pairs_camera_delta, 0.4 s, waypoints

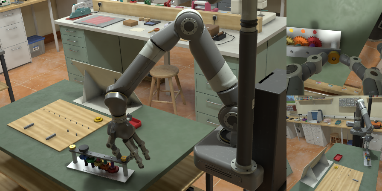R -82 255 1639, 8 90 43, 90 12 -42, 22, tips 0 -25 175, 30 96 176, 0 21 178, -30 95 176. Base. Camera 1042, -8 -90 -43

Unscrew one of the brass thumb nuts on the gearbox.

position x=+0 y=+0 z=+0 rotation rx=+1.0 ry=+9.9 rz=+4.7 grip=+8 thumb thumb_x=+0 thumb_y=-5 thumb_z=+0 index index_x=+0 index_y=+0 index_z=+0 middle middle_x=+0 middle_y=+4 middle_z=+0 ring ring_x=+0 ring_y=+0 ring_z=+0 | base forward=+0 left=+0 turn_left=+0.0
